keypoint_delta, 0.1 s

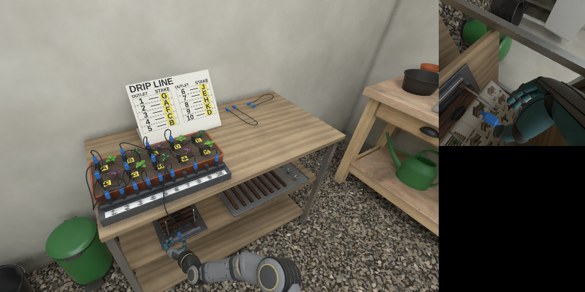R -173 914 503, -1 38 93, -100 4 -3, 39, tips 12 14 104, 18 65 105, 3 66 105. Base. Camera 1544, 0 63 78, 100 0 0

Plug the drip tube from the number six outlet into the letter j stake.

R499511512507501500498502501t500500500i500500500m500500500 B500500500
